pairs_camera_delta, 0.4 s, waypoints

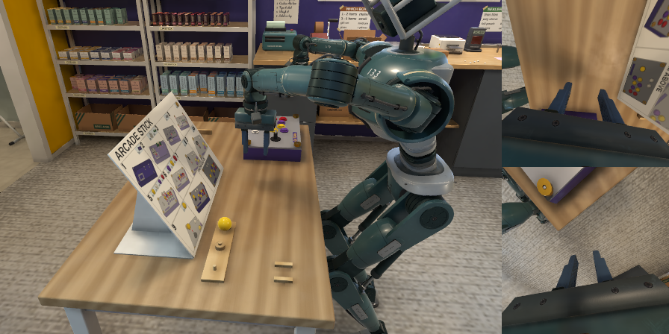R 208 -325 1505, 0 87 49, -88 -23 41, 29. L 14 -52 1023, 1 87 49, -98 -10 20, 50. Base. Camera 572, 0 -87 -49

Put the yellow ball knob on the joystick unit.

R: position x=+0 y=+0 z=+0 | L: position x=-54 y=+79 z=-133 rotation rx=-0.3 ry=-10.4 rz=-5.4 | base forward=+0 left=+0 turn_left=+0.0
